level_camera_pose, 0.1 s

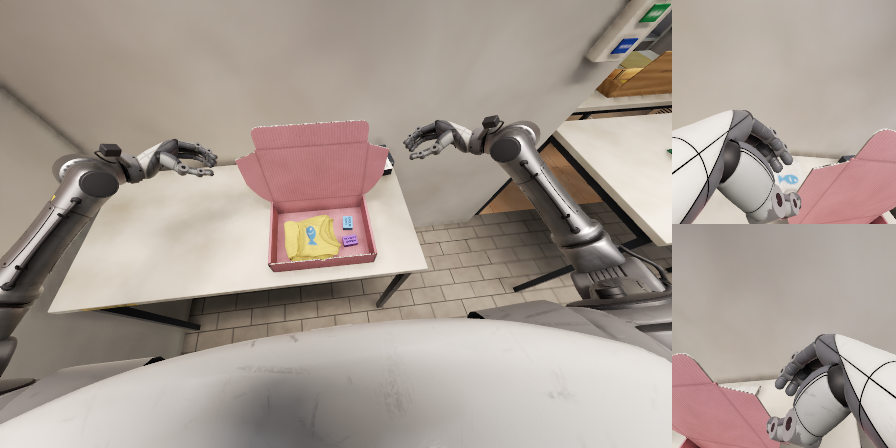R 217 436 510, -83 56 -8, -8 2 100, 34, tips 15 26 134, 25 76 135, 7 77 135, -11 77 131. L -341 436 447, 83 55 11, 15 -2 -99, 34, tips 15 -26 134, 25 -76 135, 6 -76 136, -11 -77 131. Base. Camera 723, 0 86 51, 100 0 0
R554609378417556492492502600034t500500500i500500500m500500500r500500500 L415609362583555511515498401034t500500500i500500500m500500500r500500500 B500500500

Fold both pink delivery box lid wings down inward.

R552606380420559492491502600035t500499500i500499500r500501500 L417606365580559509513497401035t499501500i500499500m500499499
